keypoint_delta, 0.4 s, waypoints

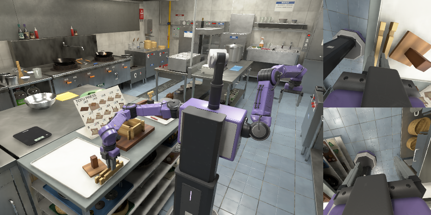R 853 507 1227, 0 100 0, 86 0 -52, 94. L -254 741 849, 0 100 1, -86 -1 50, 18. Base. Camera 805, 1 42 91, 100 -2 0

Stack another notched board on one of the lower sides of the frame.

L498531501502501498502500498 B500500500
